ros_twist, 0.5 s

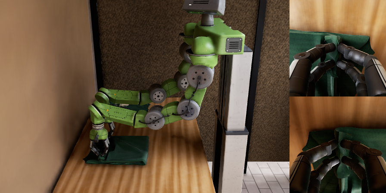R 583 -110 856, 2 0 -100, -100 0 -2, 2, tips 19 -6 145, 18 12 145, -18 14 146, -18 -4 147. L 584 81 857, 2 0 -100, 100 0 2, 1, tips 18 6 145, 18 -11 145, -18 -12 146, -18 6 146. Base. Camera 274 1456 1731, 4 -93 -37, -100 -3 -3

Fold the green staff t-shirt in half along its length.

right_twist: {linear: {x: 0.022, y: -0.003, z: -0.035}, angular: {x: 0.00, y: 0.03, z: 0.00}}
right_gripper: {position: 0.000}
right_thumb: {thumb_x: 0.000, thumb_y: 0.000, thumb_z: 0.000}
right_index: {index_x: 0.000, index_y: 0.000, index_z: 0.000}
right_middle: {middle_x: 0.000, middle_y: 0.000, middle_z: 0.000}
right_ring: {ring_x: 0.000, ring_y: 0.000, ring_z: 0.000}
left_twist: {linear: {x: 0.021, y: -0.003, z: -0.035}, angular: {x: 0.00, y: 0.03, z: 0.00}}
left_gripper: {position: 0.000}
left_thumb: {thumb_x: 0.000, thumb_y: 0.000, thumb_z: 0.000}
left_index: {index_x: 0.000, index_y: 0.000, index_z: 0.000}
left_middle: {middle_x: 0.000, middle_y: 0.000, middle_z: 0.000}
left_ring: {ring_x: 0.000, ring_y: 0.000, ring_z: 0.000}
cmd_vel: {linear: {x: 0.000, y: 0.000}, angular: {z: 0.000}}
